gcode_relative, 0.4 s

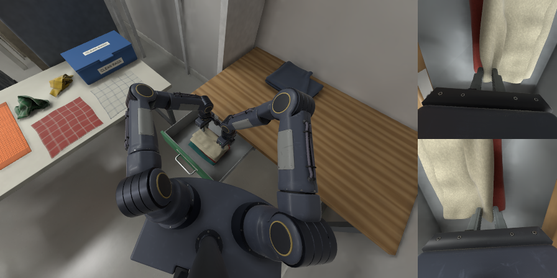R 449 31 741, -2 2 -100, 87 -50 -3, 25. L 532 176 742, -2 2 -100, -87 50 3, 20. Base. Head 15 62. Camera 36 18 1584, 45 12 -88, 26 -97 0

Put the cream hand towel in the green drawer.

T1 G91 G1 X0.5 Y0.1 Z1.5 A-0.6 B-0.8 C0.0 S50.3
T2 G91 G1 X0.0 Y-0.3 Z0.9 A-1.0 B-1.0 C0.0 S47.7
